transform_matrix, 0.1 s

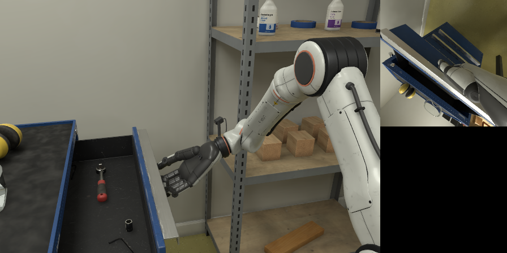R 678 -209 145, 66 68 31, 25 19 -95, 0, tips 92 135 113, 33 114 149, 7 120 158, -19 111 150, -45 97 129. Camera 148 454 606, 47 -78 -40, -86 -52 0
matrix: 0.704 0.255 0.663 0.678 -0.709 0.186 0.680 -0.209 0.050 -0.949 0.311 0.145; gripper: 0.000; thumb: 0.092 0.135 0.113; index: 0.033 0.114 0.149; middle: 0.007 0.120 0.158; ring: -0.019 0.111 0.150; little: -0.045 0.097 0.129

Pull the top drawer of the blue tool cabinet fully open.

matrix: 0.704 0.249 0.665 0.673 -0.709 0.177 0.683 -0.214 0.053 -0.952 0.301 0.144; thumb: 0.092 0.136 0.114; index: 0.032 0.114 0.148
